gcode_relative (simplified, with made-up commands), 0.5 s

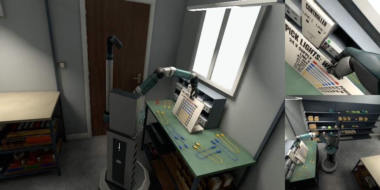R 469 -463 281, -19 22 -96, 62 -73 -29, 0, tips 15 40 124, 21 51 125, 1 51 125. Base. Camera -1075 -506 918, 85 32 -41, 39 -92 10

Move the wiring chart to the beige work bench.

G91 G1 X-31.2 Y40.5 Z43.8 A0.1 B0.1 C0.0 S0.0
